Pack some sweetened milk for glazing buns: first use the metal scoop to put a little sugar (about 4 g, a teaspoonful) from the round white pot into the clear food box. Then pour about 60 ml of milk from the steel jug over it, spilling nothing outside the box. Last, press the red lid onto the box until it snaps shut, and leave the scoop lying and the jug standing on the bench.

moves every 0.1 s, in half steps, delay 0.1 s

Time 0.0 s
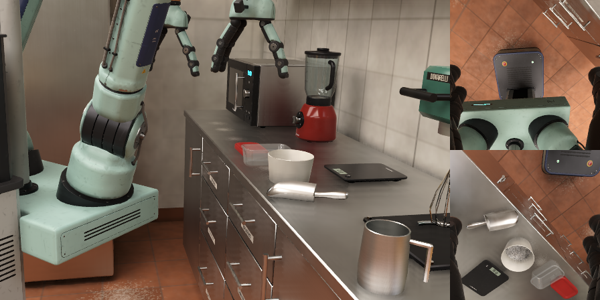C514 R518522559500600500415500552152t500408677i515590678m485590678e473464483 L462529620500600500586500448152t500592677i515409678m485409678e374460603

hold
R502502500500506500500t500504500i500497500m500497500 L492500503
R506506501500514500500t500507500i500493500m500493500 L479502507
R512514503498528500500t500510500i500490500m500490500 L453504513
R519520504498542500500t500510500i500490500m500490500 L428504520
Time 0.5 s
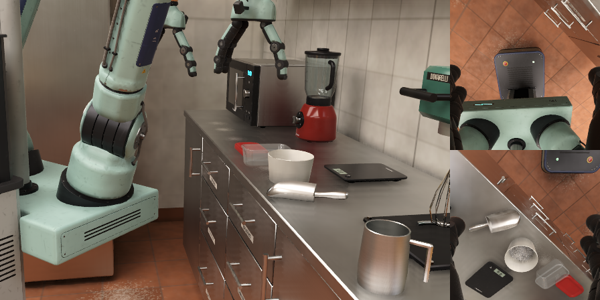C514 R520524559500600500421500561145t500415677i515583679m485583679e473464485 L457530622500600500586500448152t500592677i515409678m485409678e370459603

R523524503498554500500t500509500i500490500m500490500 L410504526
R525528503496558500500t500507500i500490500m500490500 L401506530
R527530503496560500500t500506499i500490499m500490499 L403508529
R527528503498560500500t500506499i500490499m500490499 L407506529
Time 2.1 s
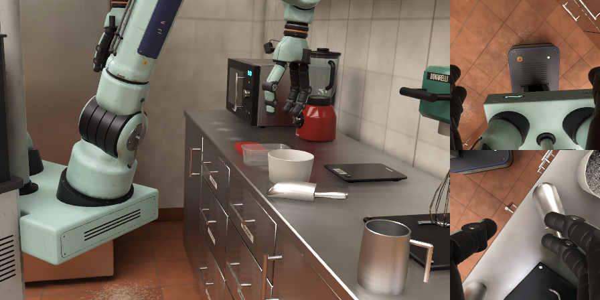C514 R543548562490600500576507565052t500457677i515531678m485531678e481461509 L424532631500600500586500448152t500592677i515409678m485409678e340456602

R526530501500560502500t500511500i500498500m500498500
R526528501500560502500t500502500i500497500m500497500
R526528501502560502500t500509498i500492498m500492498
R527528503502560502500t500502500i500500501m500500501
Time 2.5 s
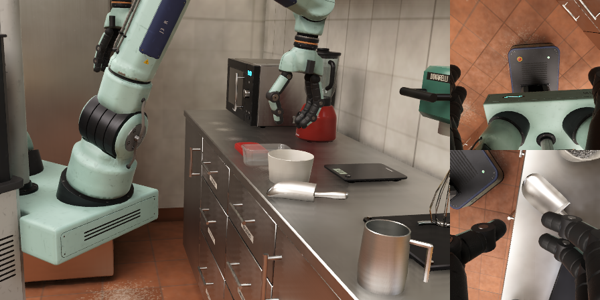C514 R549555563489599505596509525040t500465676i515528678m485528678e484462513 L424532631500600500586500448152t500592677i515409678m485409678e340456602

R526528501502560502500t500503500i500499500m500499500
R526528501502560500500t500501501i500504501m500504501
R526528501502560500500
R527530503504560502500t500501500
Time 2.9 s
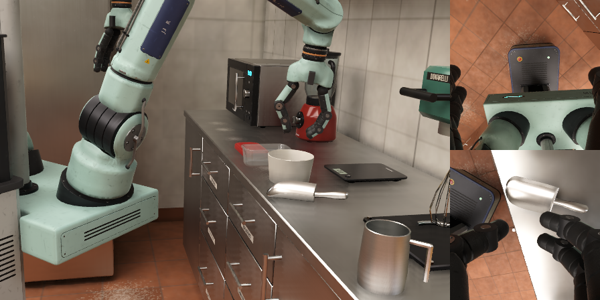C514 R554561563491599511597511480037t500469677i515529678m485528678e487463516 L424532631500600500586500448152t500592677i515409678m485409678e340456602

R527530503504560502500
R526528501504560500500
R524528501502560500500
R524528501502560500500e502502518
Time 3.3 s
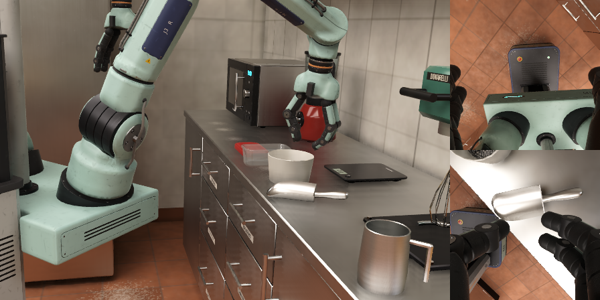C514 R560567564496599516579513440037t500469677i515529678m485529678e489464519 L424532631500600500586500448152t500592677i515409678m485409678e340456602

R527528503504558498500
R525528505504558498500
R525528503504560498500
R525528503504560498500
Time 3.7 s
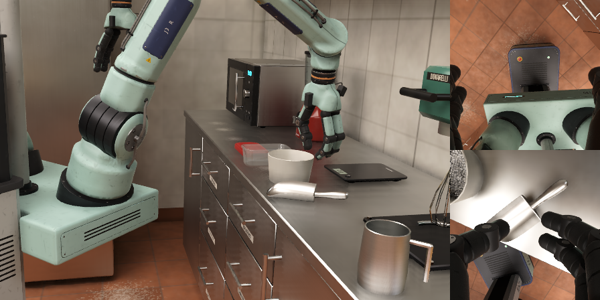C514 R566574565504598518545514412038t500469677i515529678m485529678e490464524 L424532631500600500586500448152t500592677i515409678m485409678e340456602

R525528503504560498500
R525528503502560498500
R525528503502560498500
R525526503504558498500
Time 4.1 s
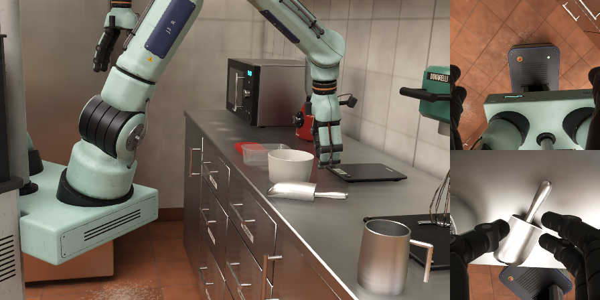C514 R572580566513598516502516401038t500469677i515529678m485529678e491466530 L424532631500600500586500448152t500592677i515409678m485409678e340456602

R521520504504546498500
R512514501502530498500
R506508501500516498500
hold
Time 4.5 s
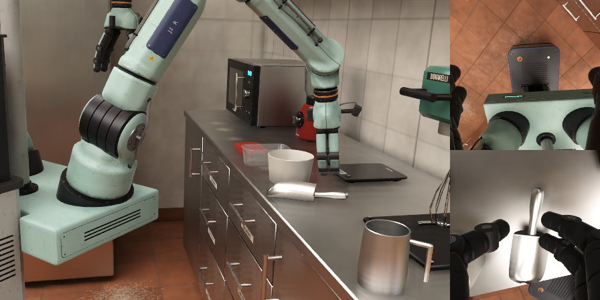C514 R575583566517598514478517404038t500469677i515529678m485529678e492467535 L424532631500600500586500448152t500592677i515409678m485409678e340456602

R500500500500502500500
hold
hold
R500506500
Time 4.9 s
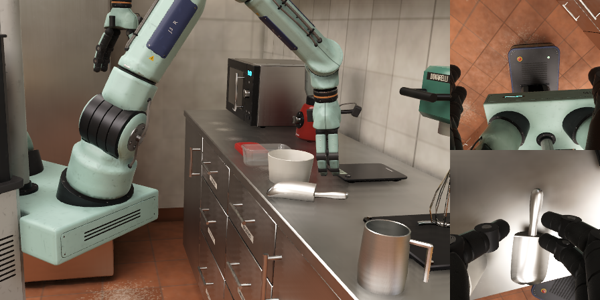C514 R575583566517598513477517404038t500469677i515529678m485529678e492467535 L424532631500600500586500448152t500592677i515409678m485409678e340456602

R500516498
R498532498500502500500
R496550498
R496558498500502500500
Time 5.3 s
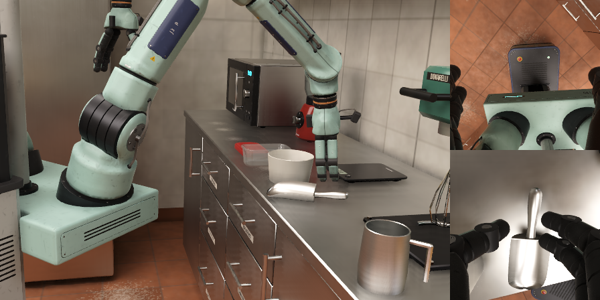C514 R575590566518598513476517405038t500469677i515529678m485529678e494469538 L424532631500600500586500448152t500592677i515409678m485409678e340456602

R498558498500502500500
R498548498
R498536498
R498524500
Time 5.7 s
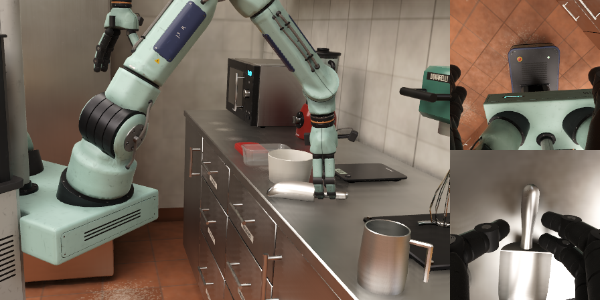C514 R574601566517598513475517405038t500469677i515529678m485529678e499472541 L424532631500600500586500448152t500592677i515409678m485409678e340456602

R500514500
R500508500
R500502500
hold
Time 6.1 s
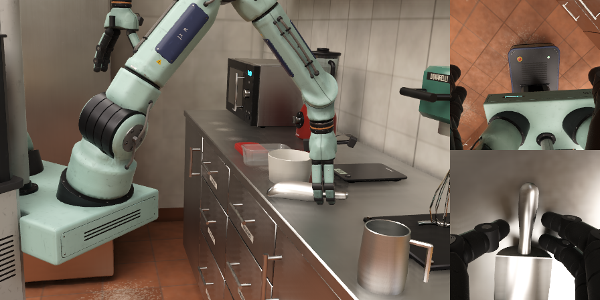C514 R574603566518598513475517405038t500469677i515529678m485529678e500473542 L424532631500600500586500448152t500592677i515409678m485409678e340456602

hold
Ri500499500m500499500
Rt500504500i500496500m500496500
Rt500505500i500495500m500495500
Ri500495500m500495500
Rt500505500i500495500m500495500
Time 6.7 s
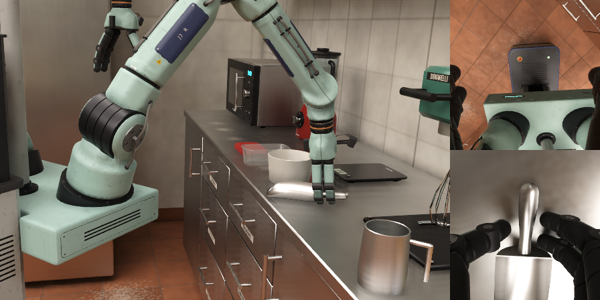C514 R574603566518598513475517405030t500473676i515526678m485526678e500473542 L424532631500600500586500448152t500592677i515409678m485409678e340456602

Rt500505500i500495500m500495500
Rt500505500i500495500m500495500
Rt500505500i500495500m500495500
Rt500505500i500495500m500495500
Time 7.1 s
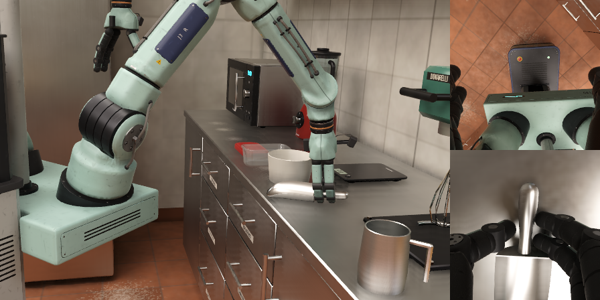C514 R574603566518598513475517405019t500479676i515520678m485520678e500473542 L424532631500600500586500448152t500592677i515409678m485409678e340456602

Rt500505500i500495500m500495500
Rt500499500i500500499m500495500
Rt500505498i500495498m500496498
Rt500514494i500488496m500490496
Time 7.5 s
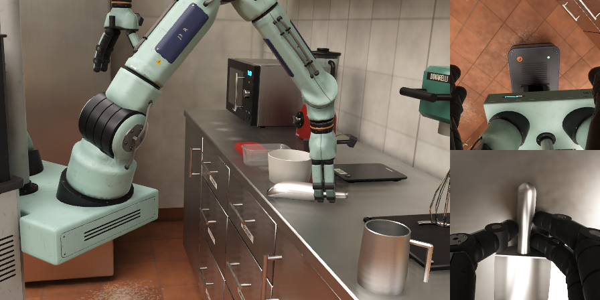C514 R574603566518598513475517405015t500480677i515519678m485516679e500473542 L424532631500600500586500448152t500592677i515409678m485409678e340456602

Rt500523489i500483493m500485493
Rt500523489i500482493m500484493
Rm500483493
hold
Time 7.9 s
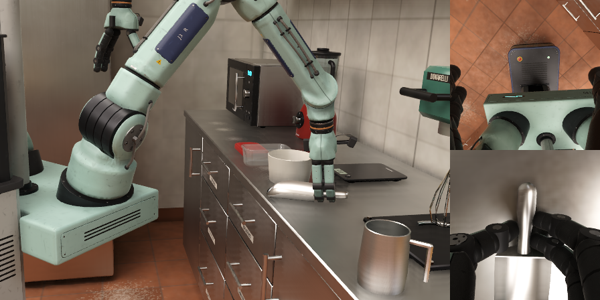C514 R574603566518598513475517405011t500483676i515517678m485516678e500473542 L424532631500600500586500448152t500592677i515409678m485409678e340456602

hold
R500486500
R500466500
R500438500
R498416500
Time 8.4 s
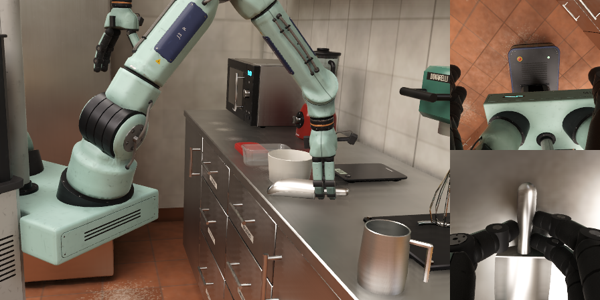C514 R574598566518598513475517405011t500483676i515517678m485516678e496470540 L424532631500600500586500448152t500592677i515409678m485409678e340456602

R496400504500498500500
R495396509500490496500
R486410522499474492500
R478432537498460486500
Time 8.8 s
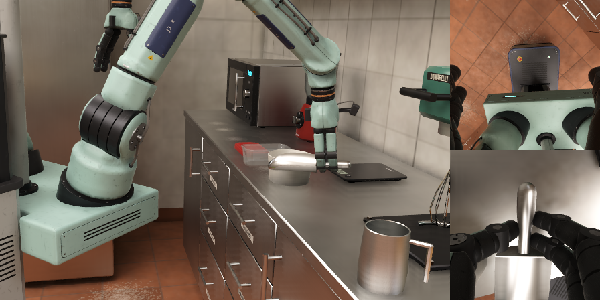C514 R573577567520597515481518404011t500483676i515517678m485516678e487463530 L424532631500600500586500448152t500592677i515409678m485409678e340456602

R473456547496452484500
R472474550498448482500
R472482550500446482500
R471482548502446482500
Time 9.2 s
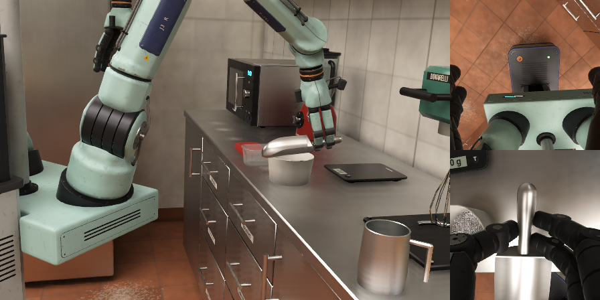C514 R568569577526594521519517403011t500483676i515517678m485516678e483461521 L424532631500600500586500448152t500592677i515409678m485409678e340456602

R472480550504446481500
R472480550506446483500
R473482545508446485500
R475482543510448485500
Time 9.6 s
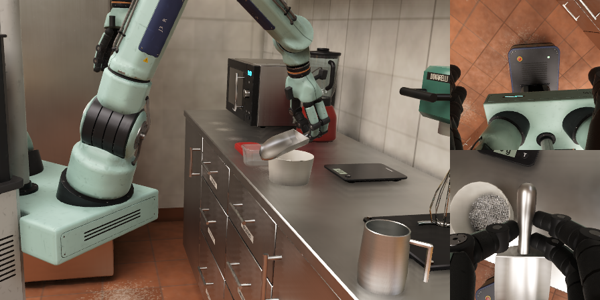C514 R562565588527590535558514420011t500483676i515517678m485516678e482461514 L424532631500600500586500448152t500592677i515409678m485409678e340456602

R477484541511452487500
R476484539511454489500
R478486539511456489500
R480486537513458490500e512504497
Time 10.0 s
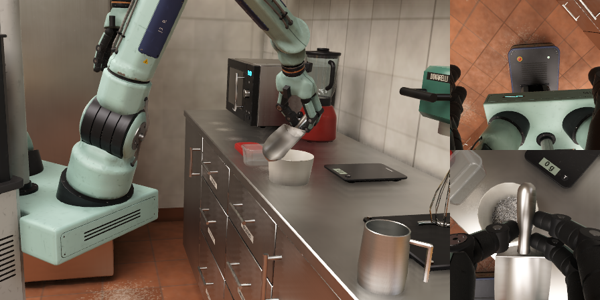C514 R556561597520584550584512446011t500483676i515517678m485516678e482461513 L424532631500600500586500448152t500592677i515409678m485409678e340456602

R482486534513460492500e516506500
R480484539515454492500e521508504
R475482547517446492500
R476480551519444492500
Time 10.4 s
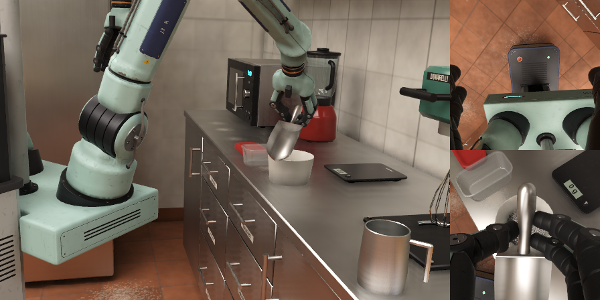C514 R553559604510579560595510470011t500483676i515517678m485516678e485462514 L424532631500600500586500448152t500592677i515409678m485409678e340456602

R476482551519444494500
R477482549520446496500
R477482549520446498500
R477484549520446500500
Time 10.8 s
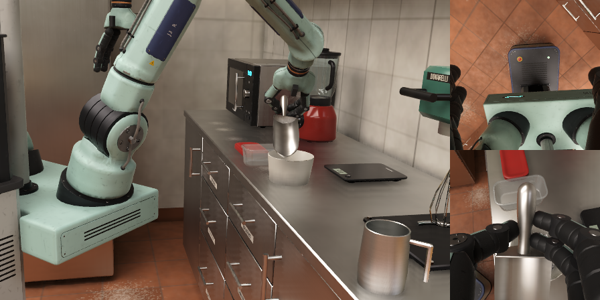C514 R547554615487570570599507512011t500483676i515517678m485516678e493466522 L424532631500600500586500448152t500592677i515409678m485409678e340456602

R478484551520446502500t500521491i500481492m500482492
R478484551521446504500
R479484549519448504500
R481486544517452504500
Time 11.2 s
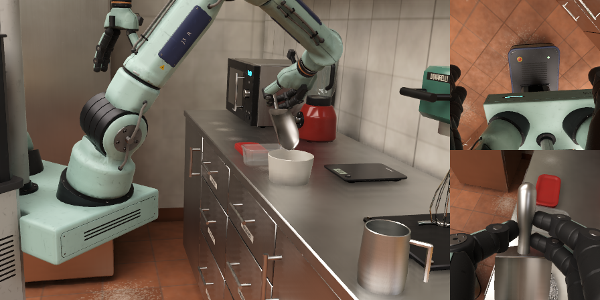C514 R541551626458559568586503550011t500483676i515517678m485516678e505475533 L424532631500600500586500448152t500592677i515409678m485409678e340456602

R484490534513466505500
R490494519508480503500
R495496507504490502500
R498498502
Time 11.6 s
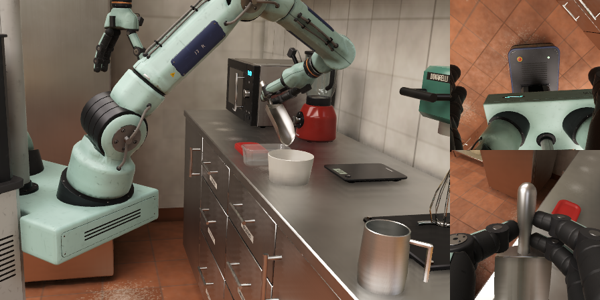C514 R538548632442553562573500569011t500483676i515517678m485516678e511482540 L424532631500600500586500448152t500592677i515409678m485409678e340456602

hold
hold
R504510496504502502500
R509524491507502505500
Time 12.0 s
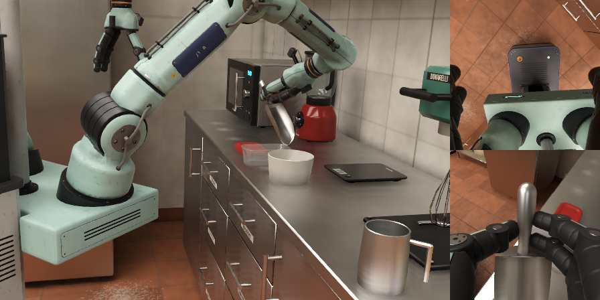C514 R538549632441553561572500569011t500483676i515517678m485516678e512482539 L424532631500600500586500448152t500592677i515409678m485409678e340456602

R516544484512504513500
R522560479516506516500
R522564477518504516500
R518558480514502513500
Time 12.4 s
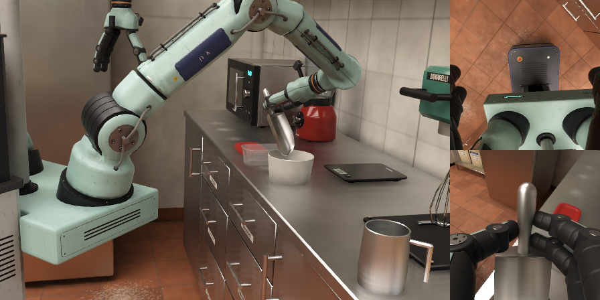C514 R542559629439541568574500567011t500483676i515517678m485516678e520490538 L424532631500600500586500448152t500592677i515409678m485409678e340456602

R514546484
R513532486
R514520484498500498500
R516512482496500496500
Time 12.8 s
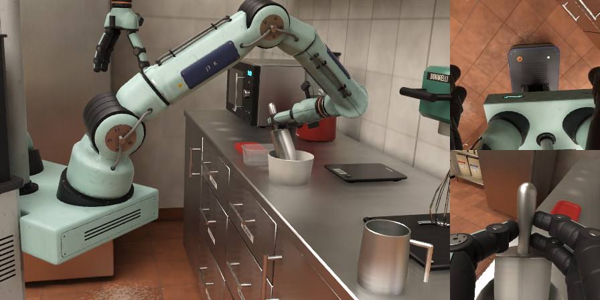C514 R545568625438535570575500567011t500483676i515517678m485516678e524496538 L424532631500600500586500448152t500592677i515409678m485409678e340456602

R520506480496500496500
R520504478495500495500
R516502482491500491500
R511498489484500486500
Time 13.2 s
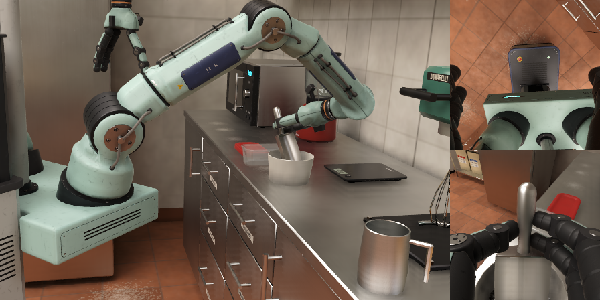C514 R549569621439540568575500566011t500483676i515517678m485516678e524496537 L424532631500600500586500448152t500592677i515409678m485409678e340456602

R496498504480500480500
R482500518475500477500
R475502525473500475500
R475502527473500475500
